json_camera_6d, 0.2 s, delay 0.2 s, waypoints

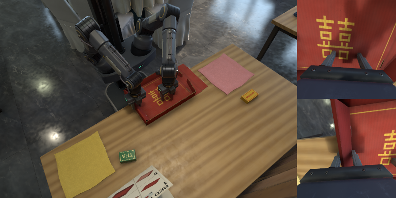R -70 42 1058, 1 59 80, 84 -44 31, 32. L 119 -19 1095, 8 55 83, 84 -49 24, 70. Base. Camera 1706, -8 -55 -83
{"right": {"position": [-0.070, 0.042, 1.058], "rotation": [-0.536, -0.676, 0.505, 0.844, -0.437, 0.312], "gripper": 0.032}, "left": {"position": [0.119, -0.019, 1.095], "rotation": [-0.542, -0.674, 0.501, 0.836, -0.492, 0.243], "gripper": 0.070}, "base": [0.000, 0.000, 0.000]}

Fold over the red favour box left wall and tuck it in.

{"right": {"position": [-0.075, 0.046, 1.060], "rotation": [-0.537, -0.678, 0.502, 0.843, -0.437, 0.312], "gripper": 0.011}, "left": {"position": [0.120, -0.013, 1.106], "rotation": [-0.545, -0.676, 0.497, 0.835, -0.495, 0.241], "gripper": 0.070}, "base": [0.000, 0.000, 0.000]}
